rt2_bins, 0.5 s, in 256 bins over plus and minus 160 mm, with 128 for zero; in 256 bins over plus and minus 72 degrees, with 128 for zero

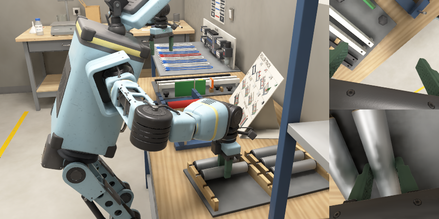R 344 -463 39, 0 0 -100, 0 -100 0, 35. L 370 328 264, 0 0 -100, -93 -36 0, 110. Base. Camera -108 -1299 682, 26 88 -41, 96 -29 -2

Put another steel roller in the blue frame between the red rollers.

0 129 131 185 128 128 128 194 128 128 128 128 128 128 0 128 128 128
